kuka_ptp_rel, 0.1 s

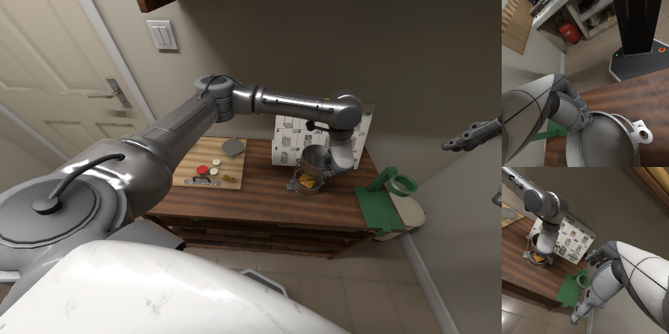R joints 59 82 -20 126 -92 89 -136, 463 -252 422, 0 0 -100, 97 25 0, 104, tips 9 -10 133, 25 112 135, 7 113 135, -11 113 131. L joints 79 29 -70 98 98 -76 -56, 565 -54 183, 24 13 -96, 69 67 26, 0, tips 17 -42 134, 18 -55 135, 7 -48 68, -11 -46 60. Torso joints 726. Base. Head 25 51. Camera 124 31 659, 57 27 -78, 43 -90 0

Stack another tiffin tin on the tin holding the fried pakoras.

R: PTP_REL {A1 0.07, A2 -0.04, A3 -0.03, A4 0.02, A5 -0.01, A6 0.05, A7 0.05}
L: PTP_REL {A1 -0.28, A2 -0.46, A3 -0.15, A4 -0.82, A5 0.25, A6 -0.26, A7 -0.73}
L: GRIP(0.2)
